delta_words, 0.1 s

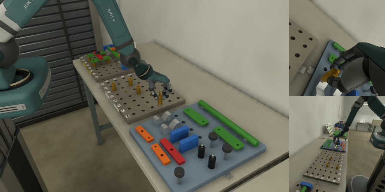R 33 538 819, 0 100 -1, 95 0 31, 13, tips 16 35 123, 25 64 125, 6 60 124. Base. Camera 1529, -3 54 84, 100 6 0

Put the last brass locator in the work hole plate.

R left 40 down 3 away 38 ccw 5 close 13t501521492i497485495m500491496
